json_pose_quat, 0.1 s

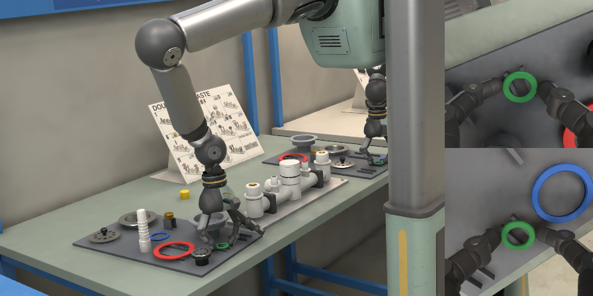R 222 -408 27, 0 0 -100, -63 -78 0, 31, tips 0 -26 145, 23 98 133, 0 23 146, -23 99 132. L 230 376 27, -6 2 -100, 36 93 0, 31, tips 0 26 145, 23 -100 132, 0 -22 146, -23 -100 132. Base. Camera -762 1426 641, 65 -71 -25, -75 -66 -9
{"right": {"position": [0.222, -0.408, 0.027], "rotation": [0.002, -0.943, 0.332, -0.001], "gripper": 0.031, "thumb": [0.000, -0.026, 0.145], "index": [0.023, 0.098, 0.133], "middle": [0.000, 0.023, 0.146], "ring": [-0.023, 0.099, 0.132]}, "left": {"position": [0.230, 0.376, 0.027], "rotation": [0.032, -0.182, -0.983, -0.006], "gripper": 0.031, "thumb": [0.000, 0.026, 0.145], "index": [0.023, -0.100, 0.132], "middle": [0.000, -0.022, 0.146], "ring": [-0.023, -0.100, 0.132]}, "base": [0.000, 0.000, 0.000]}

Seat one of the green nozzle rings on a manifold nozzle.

{"right": {"position": [0.222, -0.408, 0.029], "gripper": 0.015, "thumb": [0.000, -0.023, 0.144], "index": [0.023, 0.099, 0.132], "middle": [0.000, 0.018, 0.145], "ring": [-0.023, 0.098, 0.132]}, "left": {"position": [0.230, 0.377, 0.028], "gripper": 0.015, "thumb": [0.000, 0.023, 0.144], "index": [0.023, -0.097, 0.134], "middle": [0.000, -0.018, 0.145], "ring": [-0.023, -0.097, 0.134]}}
